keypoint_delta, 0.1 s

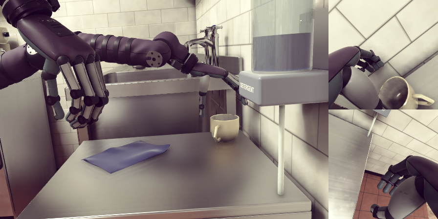R -154 89 430, -15 98 13, 94 18 -30, 32, tips 15 18 140, 21 66 141, 4 65 141, -13 66 136, -27 69 121. L 161 178 805, 25 97 -1, -97 25 6, 114, tips 16 22 138, 21 -108 141, 4 -107 140, -13 -108 136, -28 -110 119. Camera 281, -2 21 98, 100 7 0

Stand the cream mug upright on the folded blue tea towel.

R500500500496499501505501499t500500500m500501500 L500530500496498500497503500t500500500i500500500m500500500r500500500l500500500
